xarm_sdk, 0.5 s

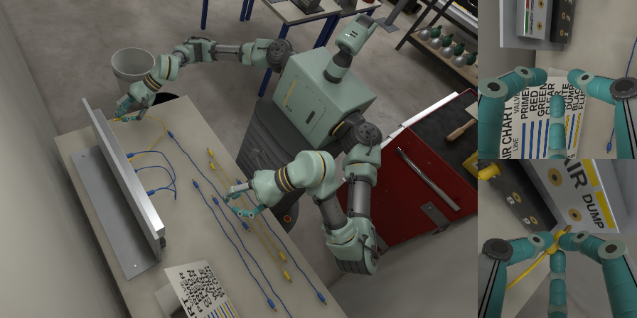R 628 -330 200, 74 1 -67, 34 -86 37, 10, tips 0 -13 146, 9 5 144, -13 8 147. L 511 177 341, 56 -31 -77, -76 -57 -32, 26, tips 0 21 146, 18 -10 147, -18 -11 147. Base. Camera 785 363 1018, -44 -35 -83, -81 55 20
right.set_servo_cartesian([627.7, -329.8, 200.1, 151.4, -39.9, 41.1])
right.set_gripper_position(60)
right.move_thumb(0.0, -13.4, 146.0)
right.move_index(8.8, 5.2, 144.3)
right.move_middle(-13.1, 8.2, 146.5)
left.set_servo_cartesian([511.0, 177.3, 340.7, -157.6, -33.3, -65.9])
left.set_gripper_position(155)
left.move_thumb(0.0, 20.7, 146.4)
left.move_index(18.4, -10.4, 146.8)
left.move_middle(-18.1, -10.6, 146.5)
base.move(0.0, 0.0, 0.0)

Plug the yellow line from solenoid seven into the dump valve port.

right.set_servo_cartesian([629.4, -329.3, 199.9, 151.1, -40.1, 41.2])
right.set_gripper_position(0)
right.move_thumb(0.0, -10.4, 144.6)
right.move_index(9.3, 4.7, 144.3)
right.move_middle(-10.1, 4.7, 145.1)
left.set_servo_cartesian([510.2, 177.4, 341.1, -157.5, -33.3, -65.9])
left.set_gripper_position(154)
left.move_thumb(0.0, 20.8, 146.4)
left.move_index(18.6, -10.0, 146.2)
left.move_middle(-18.7, -10.4, 146.0)
base.move(0.0, -0.1, 0.0)
